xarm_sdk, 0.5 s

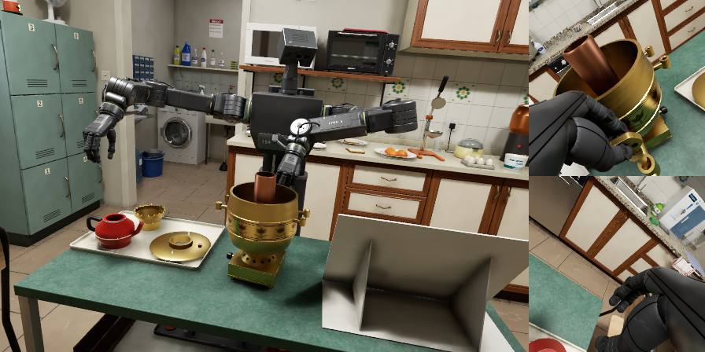R 565 -458 287, 0 0 -100, 99 -17 0, 36, tips 13 15 104, 20 64 105, 6 64 105, -8 34 55, -18 33 50. L 434 20 210, 0 -20 -98, -100 6 -1, 2, tips 13 -30 105, 21 -44 105, 4 -46 105, -9 -36 47, -18 -35 43. Base. Camera 1376 93 532, -95 -12 -29, -15 99 8
right.set_servo_cartesian([565.2, -458.5, 286.8, 179.8, -0.1, 80.2])
right.set_gripper_position(384)
right.move_thumb(12.6, 14.7, 104.4)
right.move_index(19.9, 63.5, 105.0)
right.move_middle(5.7, 64.0, 105.2)
right.move_ring(-7.9, 33.6, 54.9)
right.move_little(-18.0, 33.1, 50.0)
left.set_servo_cartesian([433.8, 20.4, 210.0, -179.2, -11.4, -93.6])
left.set_gripper_position(24)
left.move_thumb(13.3, -30.2, 104.6)
left.move_index(21.3, -44.0, 105.4)
left.move_middle(4.5, -46.1, 105.0)
left.move_ring(-8.5, -36.2, 47.2)
left.move_little(-18.1, -35.0, 42.8)
base.move(0.0, 0.0, 0.0)

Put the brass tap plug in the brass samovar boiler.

right.set_servo_cartesian([564.9, -458.1, 286.8, 179.7, -0.1, 80.2])
right.set_gripper_position(383)
right.move_thumb(12.9, 15.2, 104.7)
right.move_ring(-7.9, 33.6, 55.0)
right.move_little(-17.8, 33.1, 49.5)
left.set_servo_cartesian([434.0, 21.0, 185.6, -179.3, -11.3, -93.5])
left.set_gripper_position(0)
left.move_thumb(18.5, -53.4, 94.5)
left.move_index(16.2, -29.9, 98.3)
left.move_middle(4.6, -37.0, 100.6)
left.move_ring(-8.7, -36.5, 47.1)
left.move_little(-17.6, -34.5, 43.2)
base.move(-0.2, 0.1, 0.0)
